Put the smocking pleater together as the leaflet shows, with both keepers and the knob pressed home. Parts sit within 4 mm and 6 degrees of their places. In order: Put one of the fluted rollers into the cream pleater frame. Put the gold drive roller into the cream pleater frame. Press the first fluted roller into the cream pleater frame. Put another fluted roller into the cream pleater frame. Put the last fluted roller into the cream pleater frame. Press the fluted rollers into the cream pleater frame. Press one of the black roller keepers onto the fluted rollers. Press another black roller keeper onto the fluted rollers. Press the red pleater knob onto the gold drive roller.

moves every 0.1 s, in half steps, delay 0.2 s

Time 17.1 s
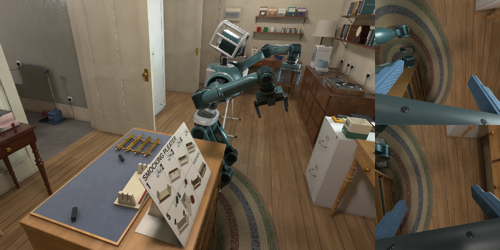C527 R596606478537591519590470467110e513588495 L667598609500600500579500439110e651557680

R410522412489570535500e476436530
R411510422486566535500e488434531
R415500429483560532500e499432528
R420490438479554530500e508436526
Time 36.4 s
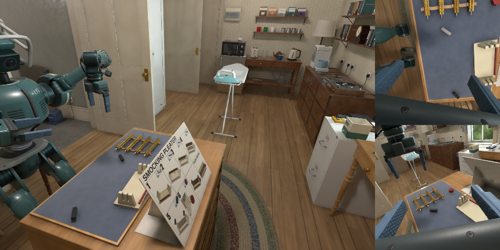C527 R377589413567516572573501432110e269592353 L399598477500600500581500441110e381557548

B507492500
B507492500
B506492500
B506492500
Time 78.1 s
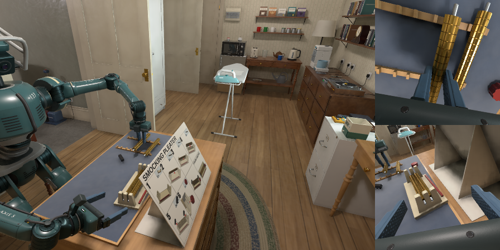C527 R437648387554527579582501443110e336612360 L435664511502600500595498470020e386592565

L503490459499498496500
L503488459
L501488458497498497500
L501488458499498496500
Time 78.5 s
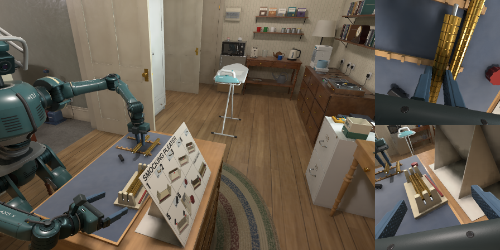C527 R437648387554527579582501443110e336612360 L436662502505600499595495470020e389591560

L501488458
L503488459499498496500
L501490460
L501490460499500496500
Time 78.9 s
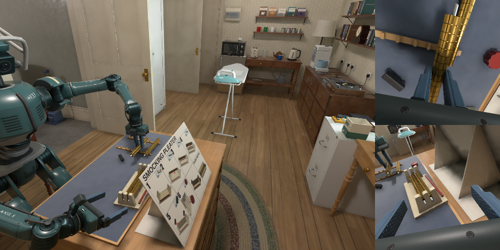C527 R437648387554527579582501443110e336612360 L436660493507600499596493471020e392590554

L501488458499500496500e511490468
L503488456499498496500
L503488456499498496500
L504490458499498496500
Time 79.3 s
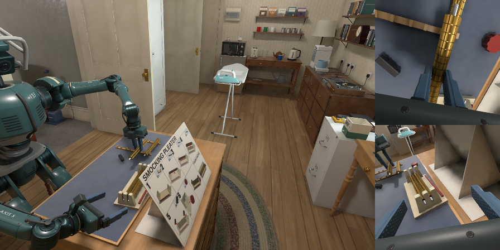C527 R437648387554527579582501443110e337612360 L437658484510599498596490472020e394589547

L501490458
L500490459497500497500
L504492461499498496500
L506492462499498496500
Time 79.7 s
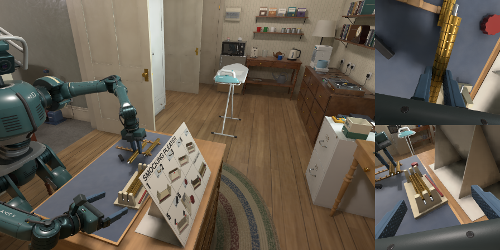C527 R437648387554527579582501443110e337612360 L437657474512599498596487474020e396589540

L506494459
L507494458499500496500
L509494459499498496500
L507494461499498496500
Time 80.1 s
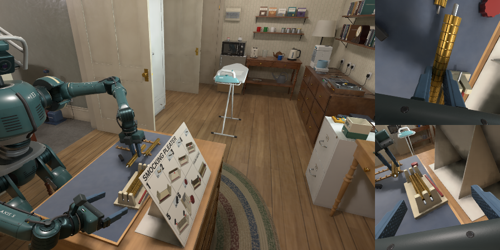C527 R437648387554527579582501443110e337612360 L439656465515599497596485475020e397589532

L509496459
L510496458499500496500
L509494459499498496500
L509492459499498496500
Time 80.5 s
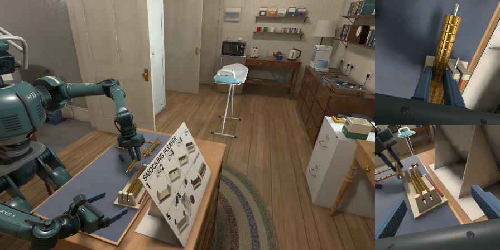C527 R437648387554527579582501443110e337612360 L441656456517598496595482476020e397590523

L509494459499498496500
L509494459
L509494459499500496500
L507496458499500496500
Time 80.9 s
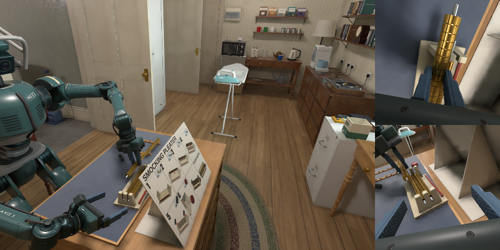C527 R437648387554527579582501443110e337612360 L442655449520598496595480477020e397590516

L507498458499498496500
L509498459
L511500459
L514502462
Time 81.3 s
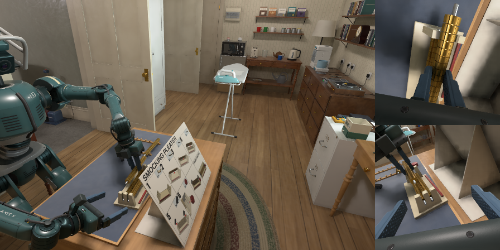C527 R437648387554527579582501443110e337612360 L444655439522597495595477478020e395592506

L509504472
L506502483
L503498492
hold
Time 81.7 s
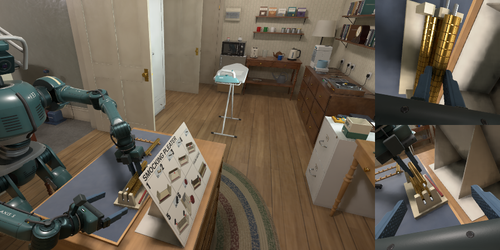C527 R437648387554527579582501443110e337612360 L447656431523597495595477478020e391595494

hold
hold
hold
L500498503
L501500504
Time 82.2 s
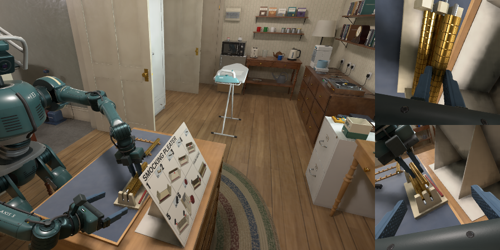C527 R437648387554527579582501443110e337612360 L447656430523597495595477479020e391595494

L501504504
L499508501
L499510499
L500508500
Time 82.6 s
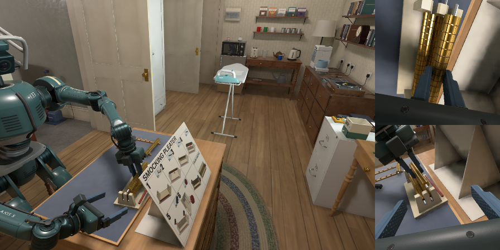C527 R437648387554527579582501443110e337612360 L447657431523597495595477479020e392596494

L500510500
L499508501
L499508501
L500508503
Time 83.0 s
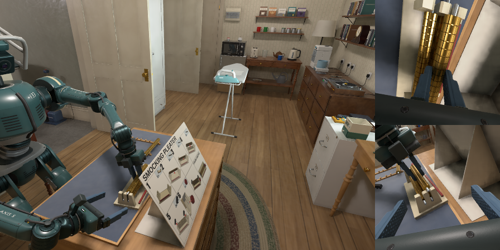C527 R437648387554527579582501443110e337612360 L447660431523597495595477479020e391597494

L501508501
L501504501
L501502501
L500502503
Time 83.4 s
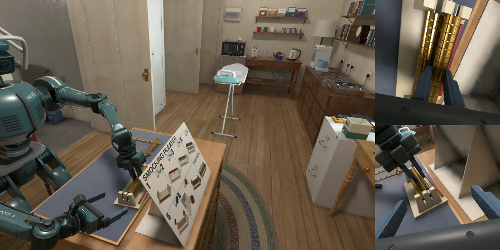C527 R437648387554527579582501443110e337612360 L447662431523597495595477479020e391598494

L500504503
L500502503
L499496501
L500494503
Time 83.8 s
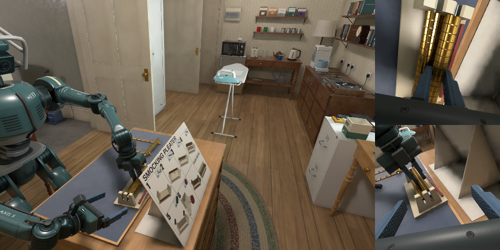C527 R437648387554527579582501443110e337612360 L447663431523597495595477478020e391599494

hold
hold
hold
hold
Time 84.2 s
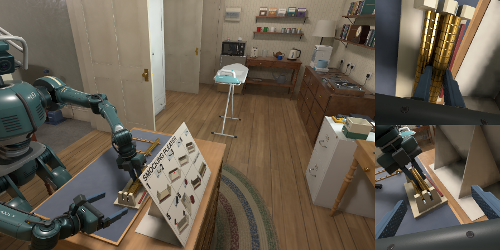C527 R437648387554527580582501443110e337612360 L447663431523597495595477479020e391599494

L499496501500500500500
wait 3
L500500500500500500515
L500500500500500500507
L499500501
hold
hold
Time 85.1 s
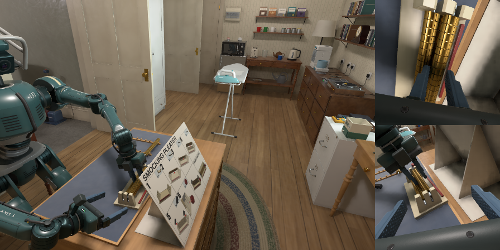C527 R437648387554527579582501443110e337612360 L447663431523597495595476479027e391599494

hold
L494480503
L491458508501498499507
L490440515
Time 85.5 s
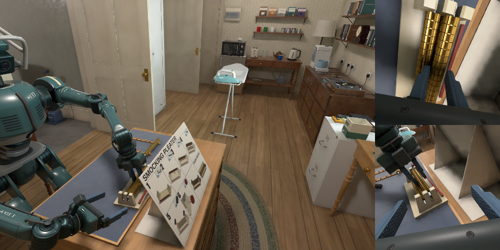C527 R437648387554527579582501443110e337612360 L447662431523597495595477479027e392598495

L489438527501500501503
L494456546501502504500
L499478566501502507500
L504496578501502507500
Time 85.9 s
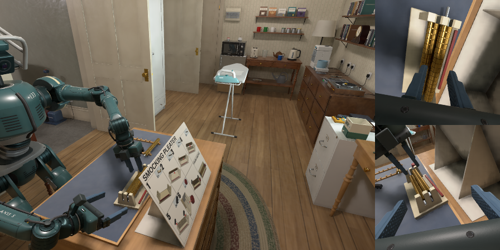C527 R437648387554527580582501443110e337612360 L445650437523597496595477479035e395590504

L507502578501504507500
L506504577503504506500
L506502574504502507505
L506504577503502509500
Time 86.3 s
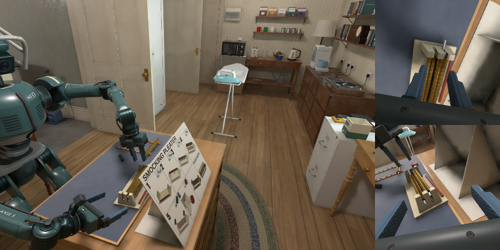C527 R437648387554527580582501443110e337612360 L446649454518598496595482476035e397589520

L506504579501502507500
L504504581503502506497
L504504581503502506500
L503506579503504509500
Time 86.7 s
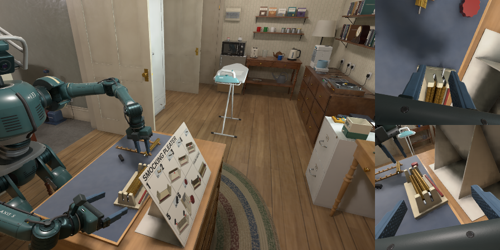C527 R437648387554527580582501443110e337612360 L447650472513599498596487474037e397589534

L503504579503504509500
L503504577503502506500
L502504575503502506500
L502504578501502507505
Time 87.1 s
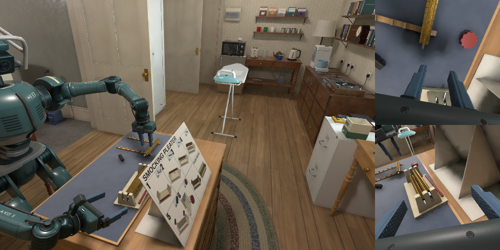C527 R437648387554527580582501443110e337612360 L448651489508600499596492472037e395590546

L503506579501502507503e484496542
L504508578504502507500
L505510572503502506500
L502532555501502504500
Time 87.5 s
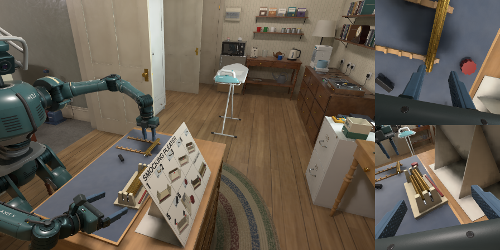C527 R437648387554527579582501443110e336612360 L449652506503600500595498470040e391590555

L502558537
L502574517501500501500
L501576504
L501560499
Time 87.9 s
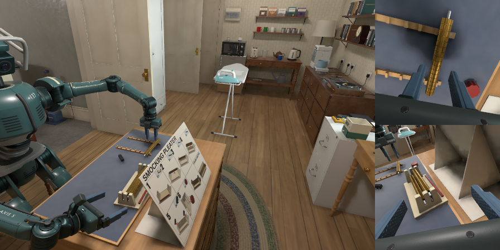C527 R437648387554527579582501443110e336612360 L449663515500600501595500469040e390595559

L501538499
L501518499
L500506500
hold
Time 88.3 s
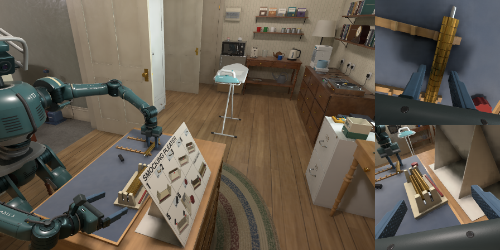C527 R437648387554527579582501443110e336612360 L449673515500600501595500469040e391599557

hold
L499500499499502501490
L497502497499502501460
L497502500
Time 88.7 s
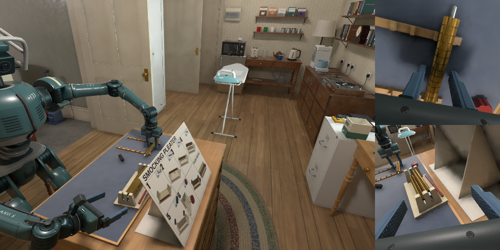C527 R437648387554527579582501443110e336612360 L449673515500600501595500469036e391599557

hold
hold
hold
hold
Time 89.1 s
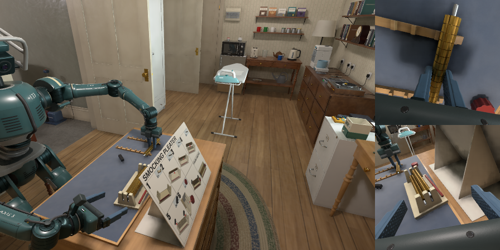C527 R437648387554527579582501443110e336612360 L449673514500600501595500468020e391599557

L500488500
L500476500
L500464497499500499500
L499458493
L498460480499500496500
L495470469497498491500
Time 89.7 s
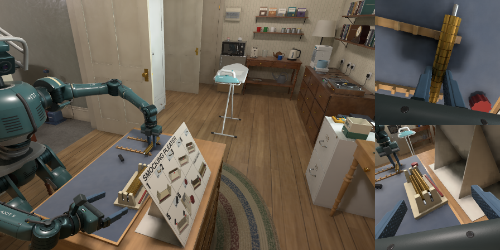C527 R437648387554527580582501443110e336612360 L449668514500600500595500469020e390597558

L494478462496498490500
L493484460496498490500
L494486459496498490500
L494486459496498490500
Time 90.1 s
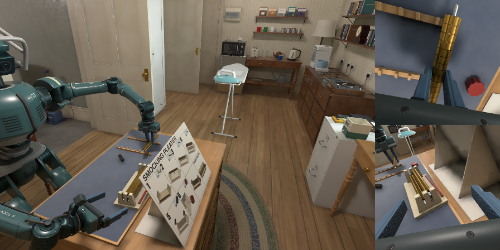C527 R437648387554527579582501443110e336612360 L448663508506600498595494470020e390595558

L494486459498500489500
L494486459498500489500e503486492
L494486462496498490500
L497486462496498490500
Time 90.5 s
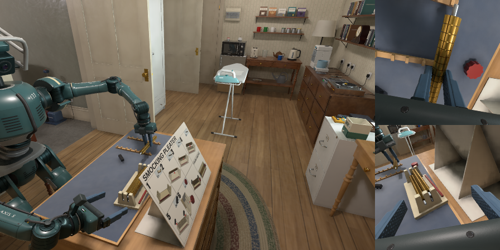C527 R437648387554527579582501443110e336612360 L447661499514599496594485471020e391593556

L496488460496498490500
L494484459498498489500
L492486459498498489500
L493488457496498490500
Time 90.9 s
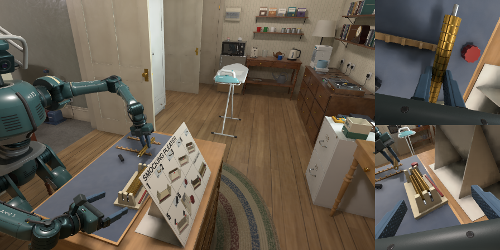C527 R437648387554527580582501443110e337612361 L446658490522597494594477473020e392592554

L494488459496498490500
L493486460498500489500
L493486460498500489500
L496488460496498490500
